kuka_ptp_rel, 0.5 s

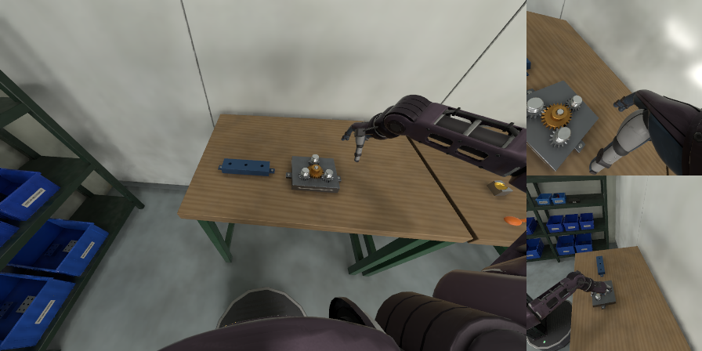R joints 107 76 -110 107 68 -56 43, 506 -350 169, 0 0 -100, 100 -9 0, 81, tips 12 -11 103, 20 88 105, 5 90 105, -8 34 56, -18 32 50. Torso joints 686. Base. Head -8 51. Camera 126 -14 551, 62 -8 -78, -14 -99 0

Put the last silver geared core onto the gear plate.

END
